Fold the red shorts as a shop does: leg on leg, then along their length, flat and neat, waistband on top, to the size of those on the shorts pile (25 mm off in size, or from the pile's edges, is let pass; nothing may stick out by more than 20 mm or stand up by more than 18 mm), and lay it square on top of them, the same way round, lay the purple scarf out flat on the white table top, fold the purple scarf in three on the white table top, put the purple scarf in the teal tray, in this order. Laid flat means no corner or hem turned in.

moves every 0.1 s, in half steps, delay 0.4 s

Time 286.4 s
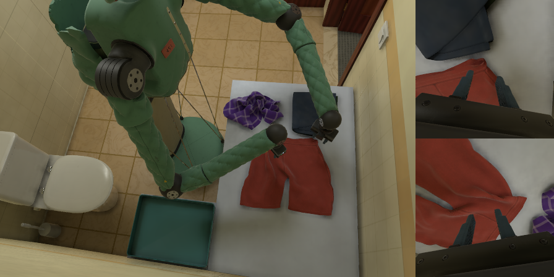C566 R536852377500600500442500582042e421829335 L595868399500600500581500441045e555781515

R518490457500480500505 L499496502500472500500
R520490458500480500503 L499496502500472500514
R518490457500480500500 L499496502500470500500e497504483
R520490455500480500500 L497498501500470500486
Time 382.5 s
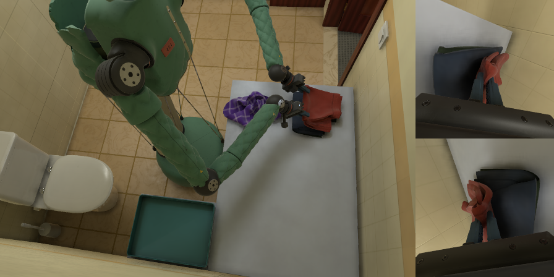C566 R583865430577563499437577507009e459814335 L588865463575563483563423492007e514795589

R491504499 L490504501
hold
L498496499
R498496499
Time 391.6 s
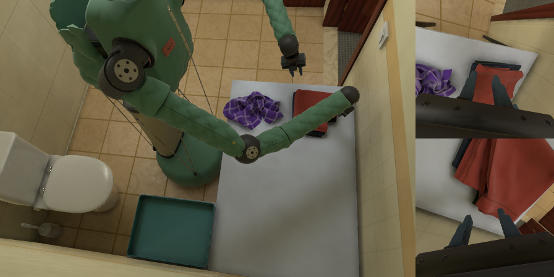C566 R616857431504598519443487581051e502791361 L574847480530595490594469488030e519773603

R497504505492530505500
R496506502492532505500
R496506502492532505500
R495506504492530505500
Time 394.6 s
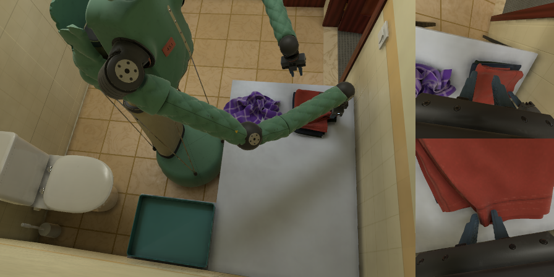C566 R616871433500600499514501599020e504794376 L574847480530595490594469488030e519773603

hold
hold
hold
hold
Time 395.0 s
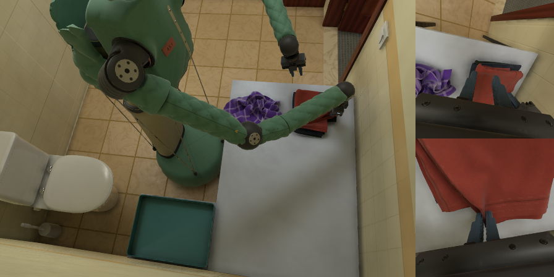C566 R616871433500600499513501599007e504794376 L574847480530595490594469488030e519773603

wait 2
R497496498506500499500
R497496498514500497500
R498498496521500497500
R497498493527500496500
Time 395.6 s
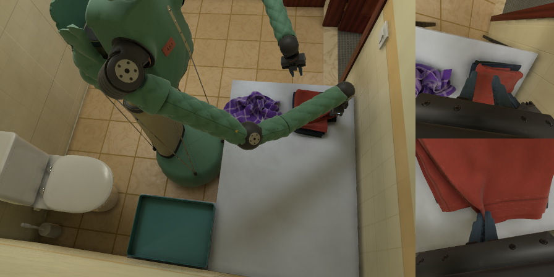C566 R616871433500600499514501599003e504794376 L574847480530595490594469488030e519773603

R497498493532502495500
R497498493534500496500
R499496494535500494500
R501496496535500494500
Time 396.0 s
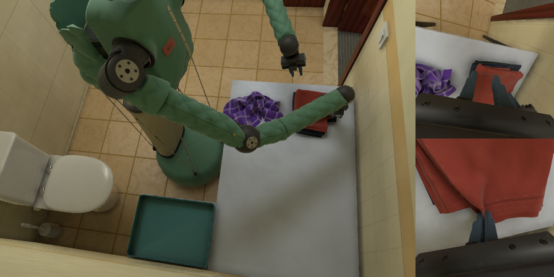C566 R616871433501599510513490599003e502796373 L574847480530595490594469488030e519773603

R499498497535500494500
R501498498534500496500
R499500497534500496500
R499498497535502494500
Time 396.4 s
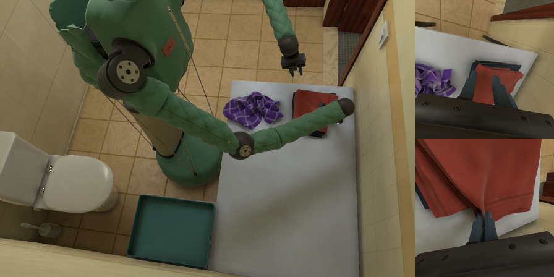C566 R616871432505594534513465593003e496801369 L574847480530595490594469488030e519773603

R498500496535502494500
R499500494535500494500
R498502496532500495500
R498502496529500495500
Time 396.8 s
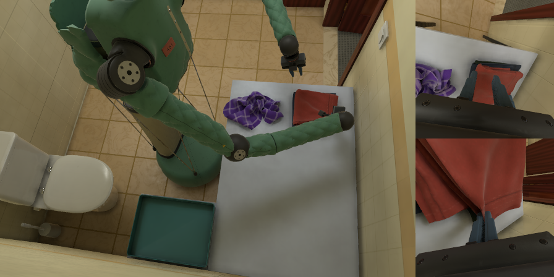C566 R617871432508582557511443581003e491806368 L574847480530595490594469488030e519773603

R498500499522500495500
R497500498516500498500
R497498498508500498500
hold
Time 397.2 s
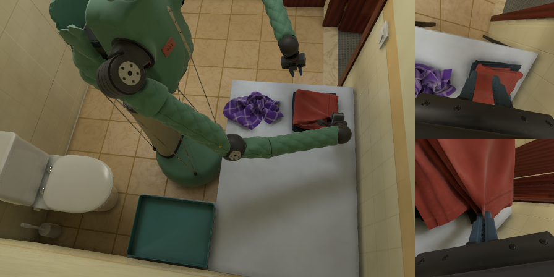C566 R617873431511565575509424564003e487810370 L574847480530595490594469488030e519773603

hold
hold
hold
hold
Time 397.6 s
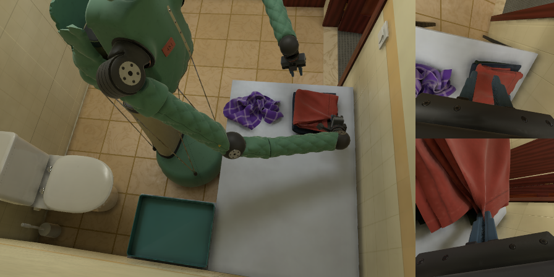C566 R617873431512557581508418557003e487811373 L574847480530595490594469488030e519773603

hold
R496496499500500500514
R496496499500500500511
hold
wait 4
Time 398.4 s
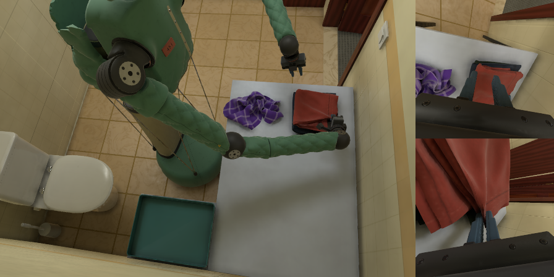C566 R617873431512557581508418557017e487811373 L574847480530595490594469488030e519773603

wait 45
R497492493
R495490485497500501500
R494484477494500501500e516482487
R491480473492500502500
R493476471490500501500
R493478474489500502505
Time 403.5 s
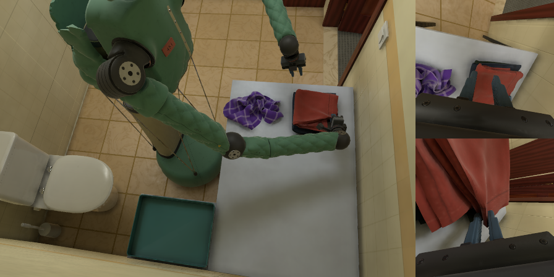C566 R617873430512558581508418557014e487811373 L574847480530595490594469488030e519773603

R488478471481500504500
R483480472472500503503
R476482470466500504500
R470482473465500506500
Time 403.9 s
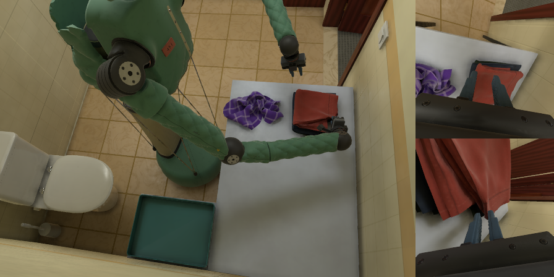C566 R616869424511563577509422562014e486810366 L574847480530595490594469488030e519773603

R464480474466500504500
R462482478469500504503
R468486484476498504500
R476490489483498503500
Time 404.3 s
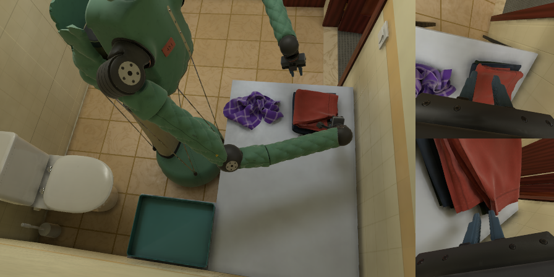C566 R612866419509578562511438577017e484809358 L574847480530595490594469488030e519773603

R486492496492500502500
R494496498497500501500
hold
hold
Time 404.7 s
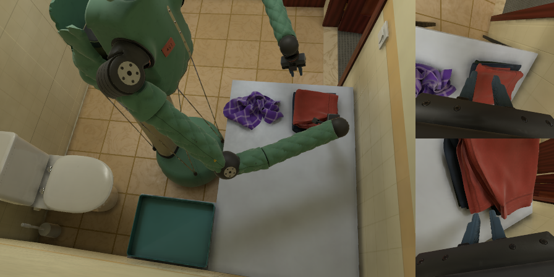C566 R606863414506589544512455589020e481807350 L574847480530595490594469488030e519773603

hold
hold
R493496503494500501503
R491500506489500502493
R488504511482500502500
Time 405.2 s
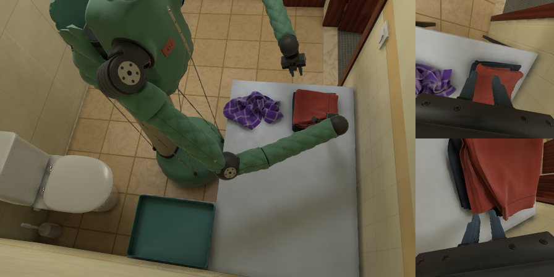C566 R605863414506591542513458590020e481807349 L574847480530595490594469488030e519773603

R484512513475500502489
R483520515469500504500
R483528511468500505500e536482528
R485534505468500505500
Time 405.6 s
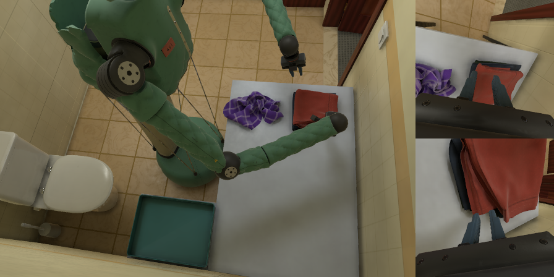C566 R604863415505593537513463592013e482806349 L574847480530595490594469488030e519773603

R489538498471500505500
R492538497479500503500
R492532497484500502503
R495518497492500502497
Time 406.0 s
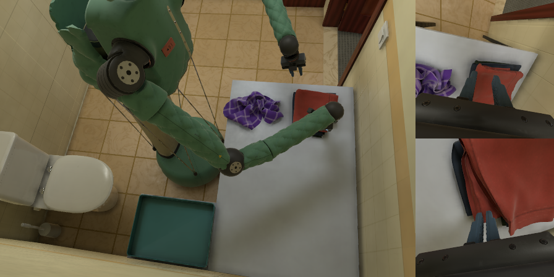C566 R601869418502599515514485598007e486804352 L574847480530595490594469488030e519773603

R496506499497500501497
R496506499
hold
hold
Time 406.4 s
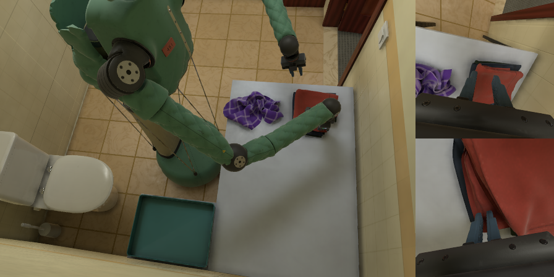C566 R600876418499600500514500599009e489803356 L574847480530595490594469488030e519773603

hold
R496502499
R496500499
R496498499
hold
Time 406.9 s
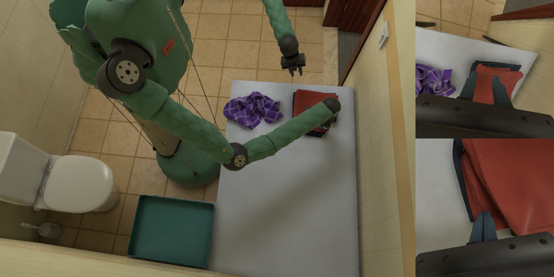C566 R600876418499600500514500599002e490803357 L574847480530595490594469488030e519773603

hold
hold
R496496499
hold
R498498499
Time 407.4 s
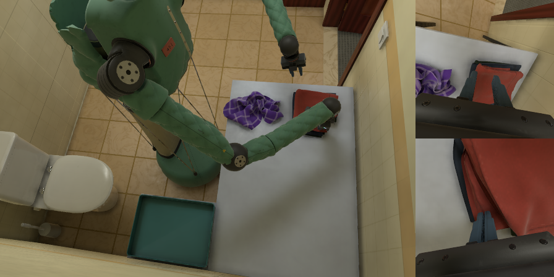C566 R600876418499600500514500599002e490803357 L574847480530595490594469488030e519773603

R498498499
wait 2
R497498498
R496498495
R495498490
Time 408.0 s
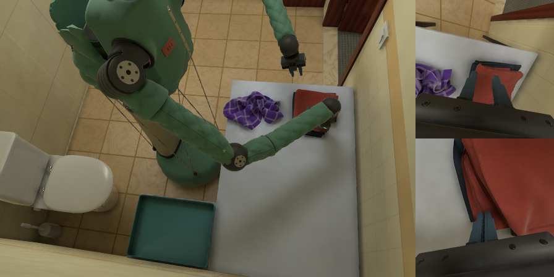C566 R600876418499600500514500599002e490803357 L574847480530595490594469488030e519773603

R495498490
R495498490
R495498490
R493498488
R495498490
R495498492
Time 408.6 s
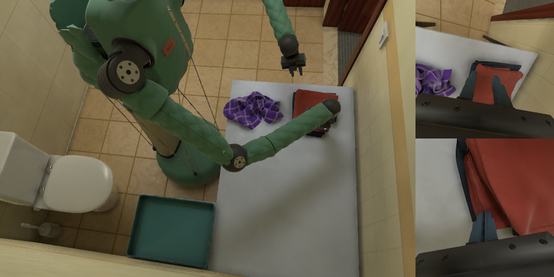C566 R599876417499600500514500599003e489803356 L574847480530595490594469488030e519773603

R496498495
hold
hold
R499490504
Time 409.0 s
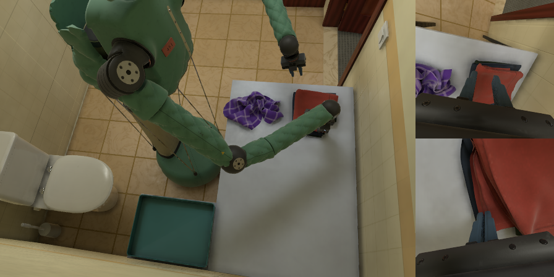C566 R599876415499600500514500599003e488803354 L574847480530595490594469488030e519773603

R502484508 L497498498
R502484511498498499500
R503490514
R503494517 L497498501
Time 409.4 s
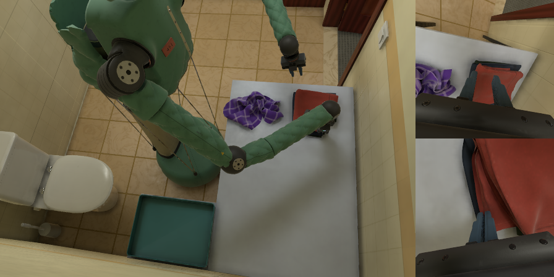C566 R599876414499600500514500599003e488803354 L574847480530595490594469488030e519773603

R505498515
R502506508
R498512503
hold
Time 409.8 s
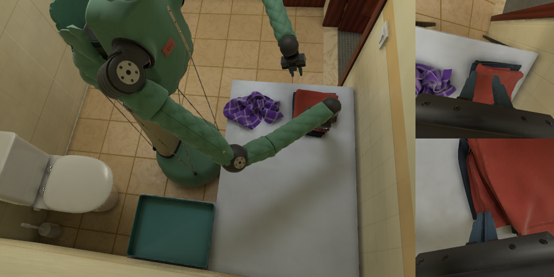C566 R600874417499600499513501599003e489803356 L574847480530595490594469488030e519773603

R497500501
hold
hold
hold
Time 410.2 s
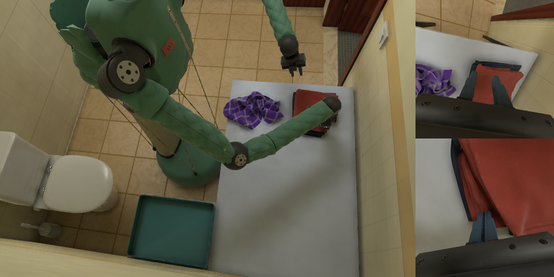C566 R600876419499600499514501599003e490803358 L574848480530595490594469488030e519773603

hold
R496500499
R496502499
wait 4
R497500498
R496502495
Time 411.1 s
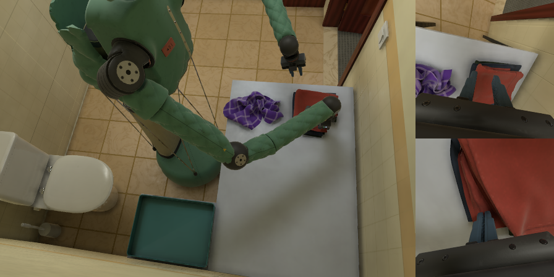C566 R600876419500600499514501599003e490803358 L574848480530595490594469488030e519773603

R495502492
R494500491
R493502488
R493502488
R495502490
R495502490
R494502487
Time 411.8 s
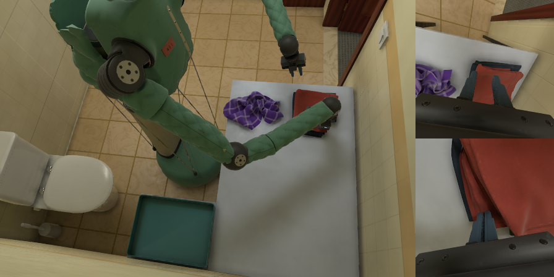C566 R600876418500600499513501599003e490803358 L574848480530595490594469488030e519773603

R494502487
R493502488
hold
hold
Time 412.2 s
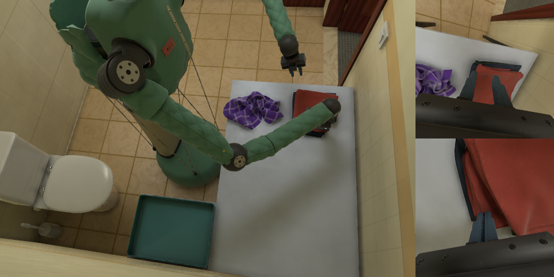C566 R600876417500600500513500599003e489803357 L574848480530595490594469488030e519773603

hold
hold
L513494492502500501503
L530494484502500504495
